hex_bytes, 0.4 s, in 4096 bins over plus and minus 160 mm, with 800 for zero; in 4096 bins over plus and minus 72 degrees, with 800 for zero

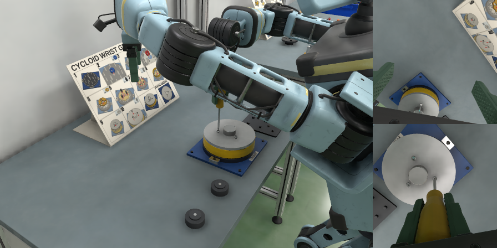R 102 494 908, 0 100 0, -90 0 -44, 27. L -146 386 889, 0 100 0, -7 0 100, 110. Base. Camera 688, 0 54 84, 100 0 0

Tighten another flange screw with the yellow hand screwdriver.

81280880B8067F9369FF3800800800800800800011800800800
